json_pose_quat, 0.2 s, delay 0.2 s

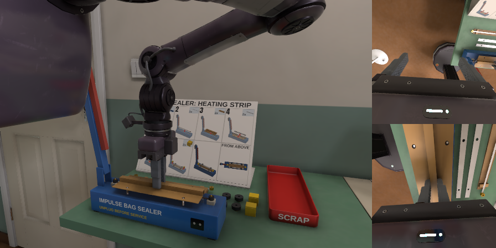R 362 -100 94, 0 0 -100, 100 -2 0, 13. L 494 289 346, 0 0 -100, 0 -100 0, 110. Base. Camera -130 -349 341, 92 33 -18, 34 -94 0
{"right": {"position": [0.362, -0.100, 0.094], "rotation": [0.001, -0.713, -0.701, -0.002], "gripper": 0.013}, "left": {"position": [0.494, 0.289, 0.346], "rotation": [0.000, 1.000, 0.000, -0.001], "gripper": 0.110}, "base": [0.000, 0.000, 0.000]}

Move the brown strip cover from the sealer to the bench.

{"right": {"position": [0.361, -0.100, 0.101], "rotation": [0.001, -0.716, -0.698, -0.001], "gripper": 0.010}}
